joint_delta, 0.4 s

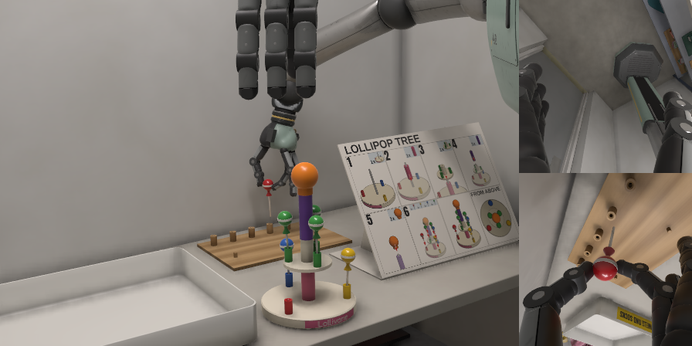R joints 86 64 -116 54 -49 26 -74, 565 -614 144, 24 16 -96, -93 31 -19, 20, tips 0 -20 145, 23 81 144, 0 18 146, -23 78 145. L joints 1 134 13 119 -75 44 -140, 389 400 507, 0 0 -100, 0 -100 0, 126, tips 0 76 145, 23 -74 147, 0 -74 147, -23 -74 147. Torso joints 914. Base. Camera 315 1023 562, 16 -96 -23, -99 -15 -4

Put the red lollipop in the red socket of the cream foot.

R536500483575470497399485t500514495i500498501m500481492r500500500 L499500500499500500500500 B500500500
